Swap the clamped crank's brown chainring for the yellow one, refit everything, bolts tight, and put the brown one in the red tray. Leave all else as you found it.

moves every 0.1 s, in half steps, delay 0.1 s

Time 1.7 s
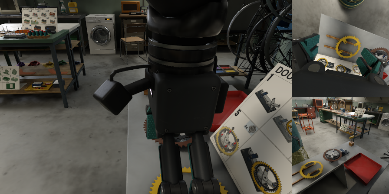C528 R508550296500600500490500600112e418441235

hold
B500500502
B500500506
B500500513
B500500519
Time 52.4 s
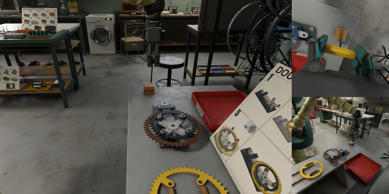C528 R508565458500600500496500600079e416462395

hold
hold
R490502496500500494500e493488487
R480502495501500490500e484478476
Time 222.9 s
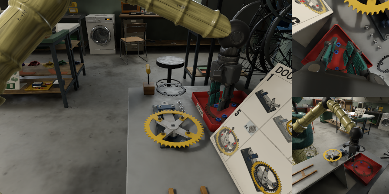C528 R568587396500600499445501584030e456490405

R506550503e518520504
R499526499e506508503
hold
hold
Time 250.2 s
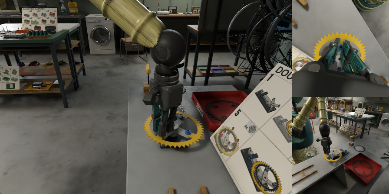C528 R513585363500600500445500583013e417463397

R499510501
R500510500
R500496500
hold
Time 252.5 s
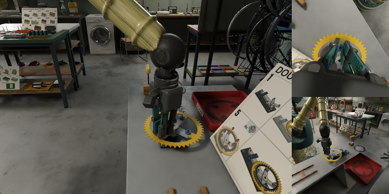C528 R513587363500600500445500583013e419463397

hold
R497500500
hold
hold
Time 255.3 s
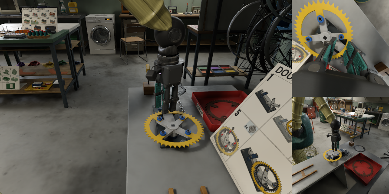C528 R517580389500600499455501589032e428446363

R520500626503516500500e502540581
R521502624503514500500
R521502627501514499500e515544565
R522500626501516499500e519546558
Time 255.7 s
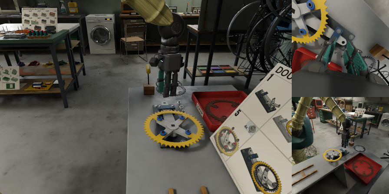C528 R521580416500600499465501594032e428455381

R521500624503516500500e518550562
R520500626503514500500
R520500626501514499500
R520500626501516499500
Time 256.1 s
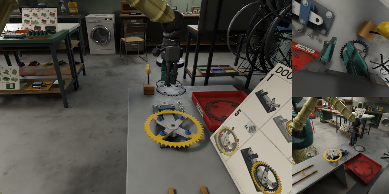C528 R526580448500600499477501597032e433469399

R521500627503516500500
R521504627503514500500
R517524612501512499500
R511562575501510499500e522570546
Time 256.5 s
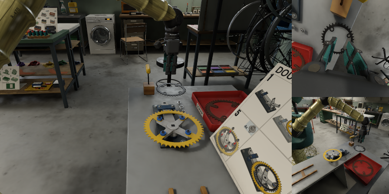C528 R530580472500600499487501599032e437481409

R505584538e516556535
R503572511e511536520
R501546501
R500520500
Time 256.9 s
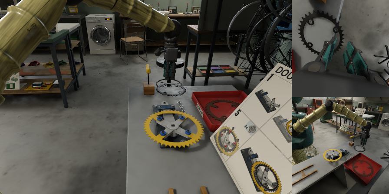C528 R532596483500600499492501600032e441495417

R500504500
hold
hold
hold
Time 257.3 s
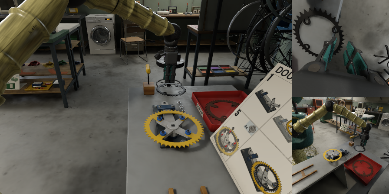C528 R532597483500600500492500600032e441495417

R499510499500500500496
R499520499
R499524499
R499520499
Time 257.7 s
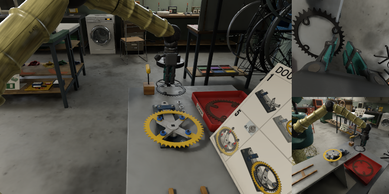C528 R532600482500600500492500600028e442496417

R499512499
hold
hold
R500498500500500500472
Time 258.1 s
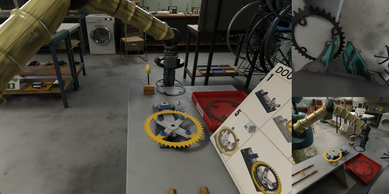C528 R532603482500600500492500600028e442496418

hold
hold
hold
hold
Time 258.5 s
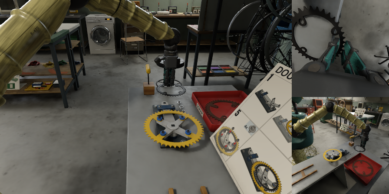C528 R532602482500600500492500600017e442496418

hold
R499488499
R497476500
R497460500
R499446499
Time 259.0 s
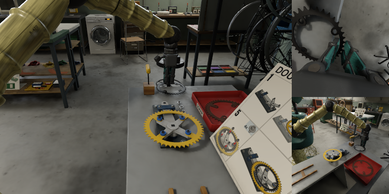C528 R531598482500600500492500600017e441494417

R500428489500496500500
R497420472500490500500
R494440438500476500500e483438461
R491474407499464501500
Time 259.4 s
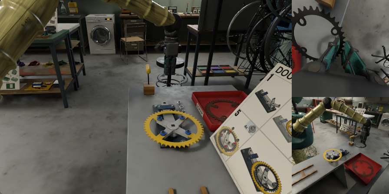C528 R531583475501600500482500598017e438483410

R489494391499458501500
R488498387499456501500
R485498387499456501500
R486498388497456500500
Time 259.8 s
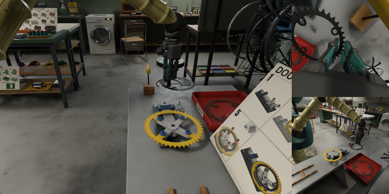C528 R528583451500600501451499587017e438468394

R486500388497456500500e504446425
R486500388499456501500e505450421
R482498390500458500500e508450415
R476498393499458499500
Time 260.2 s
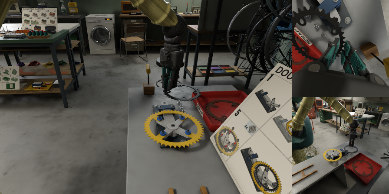C528 R525583430500600501428499570017e439459381

R469500394497456500500
R465500396497456500500
R464500394499458501500
R461498394499458501500
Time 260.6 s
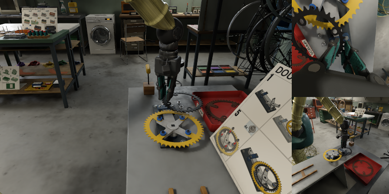C528 R518583403500600501408500539017e440447355

R459498396499456499500
R459498399499456499500
R462498401499460501500e486480408
R468500410499464501500
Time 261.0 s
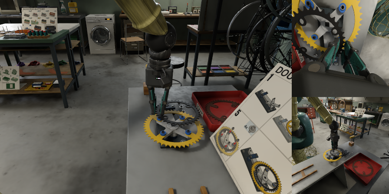C528 R510583384501600501401500511017e439442337

R478510439497474500500
R487520468497486500500
R496516490
hold
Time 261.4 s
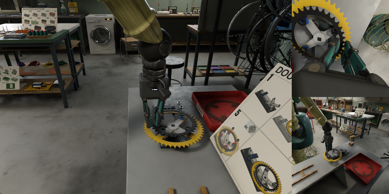C528 R506586372500600500400500494017e438440325

hold
hold
R500500500
R500502500
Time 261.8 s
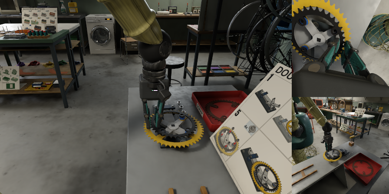C528 R506586372500600500400500494017e438440325

R501502501
R501504501
R500506500
R500508500
